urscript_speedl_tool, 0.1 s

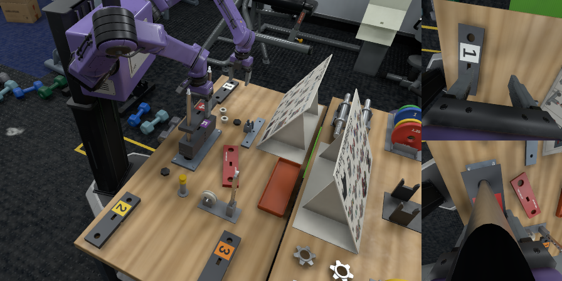R -8 714 897, 8 100 -4, 89 -9 -44, 58. L 169 803 1254, 0 100 0, 87 -1 -50, 72. Base. Camera 1631, 3 69 72, 100 -5 0

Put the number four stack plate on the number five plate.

speedl(in_tool([0.001, -0.010, 0.101, 0.00, 0.00, 0.00]), a=5) # right
rq_move(125) # right
speedl(in_tool([0.000, 0.000, 0.000, 0.00, 0.00, 0.00]), a=5) # left
rq_move(60) # left
set_base([0.000, 0.000, 0.00])
